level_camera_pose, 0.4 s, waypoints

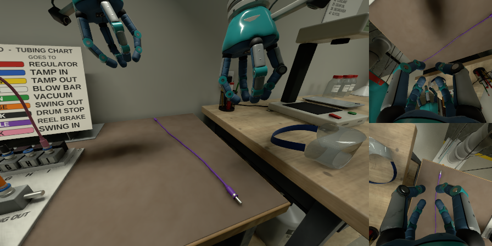R 121 50 229, 14 97 -21, -97 18 15, 32, tips 0 -23 123, 23 0 123, 0 23 123, -23 0 123. L -126 -14 287, 32 95 -3, -56 21 80, 32, tips 0 22 123, 23 0 123, 0 -23 123, -23 0 123. Base. Head 0 25. Camera 251, 0 42 91, 100 0 0
R530513307514597479403518515032t500500500i500500500m500500500r500500500 L469497322532595497444521580032t500500500i500500500m500500500r500500500 B500500500 E500500

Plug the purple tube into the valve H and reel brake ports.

R529525302523588459407532516032r500500501 L469505332513599499458506591032t500499500 B502500503
